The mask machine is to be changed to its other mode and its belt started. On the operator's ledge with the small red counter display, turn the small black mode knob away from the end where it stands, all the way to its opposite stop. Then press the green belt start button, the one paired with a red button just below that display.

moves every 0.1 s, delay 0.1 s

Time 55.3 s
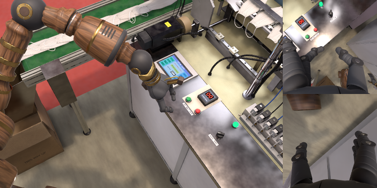C559 R343893206508599490597490477126t500425645i523574647m500574647r477574647e298761227 L527713367548587487475500403028t500524645i523401632m500478647r477401632e425629389

L541516491500498499500t500498500i500498498m500501500r500498498
L534513492500498499500i500498498m500496502r500498498
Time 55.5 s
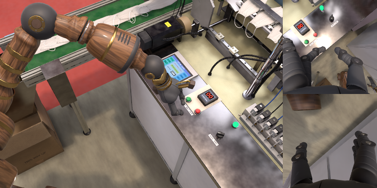C559 R343893206508599490597490477126t500425645i523574647m500574647r477574647e298761227 L537717365548587488477500403014t500519643i523403634m500487644r477403634e433630380

L523508494i500494495r500494495
L513504496
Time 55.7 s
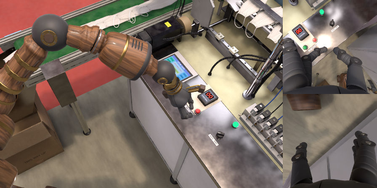C559 R343893206508599490597490477126t500425645i523574647m500574647r477574647e298761227 L542719364549587489479500402018t500519644i523403634m500484646r477403634e436632376

L504501498500500500500i500493494r500493494
L500499499t500501500i500497497r500497497
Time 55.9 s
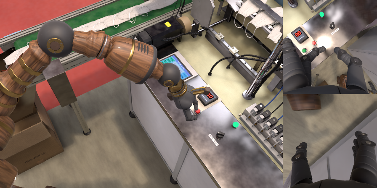C559 R343893206508599490597490477126t500425645i523574647m500574647r477574647e298761227 L545720363549587489479500402023t500521645i523400632m500480647r477400632e439633373

hold
hold
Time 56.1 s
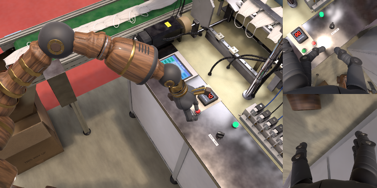C559 R343893206508599490597490477126t500425645i523574647m500574647r477574647e298761227 L545720363548587489479500402023t500521645i523397629m500480647r477397629e440633373

hold
L499499502
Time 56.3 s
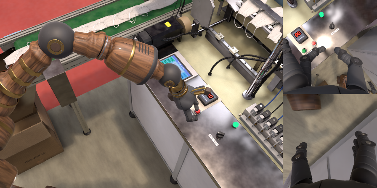C559 R343893206508599490597490477126t500425645i523574647m500574647r477574647e298761227 L545720363549587489479500402024t500522645i523398629m500480647r477398629e440633373

L497497506
L495496510
